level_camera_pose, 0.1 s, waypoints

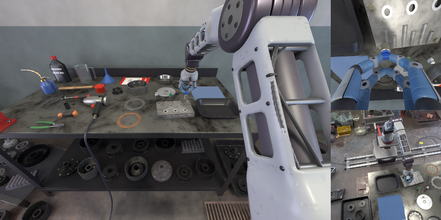R 128 360 720, -2 94 34, -100 -2 0, 9, tips 18 -12 146, 18 13 146, -18 6 146, -18 -4 146. Base. Camera 487, 0 59 81, 100 0 0
R532590430498594534400498500009t500500500i500500500m500500500r500500500 B500500500

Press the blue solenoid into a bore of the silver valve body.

R530591414500594533400500501000t500519491i500471485m500473484r500527483 B500499500
